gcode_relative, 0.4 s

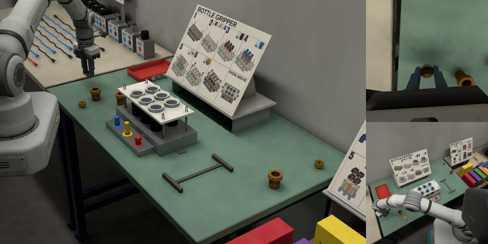R 213 652 889, 0 0 -100, 71 -70 0, 28. Base. Camera 451 -1243 1731, 7 86 -50, 100 -8 1

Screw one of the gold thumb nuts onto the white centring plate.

G91 G1 X5.2 Y-4.4 Z15.2 A-0.1 B0.0 C7.8 S0.4
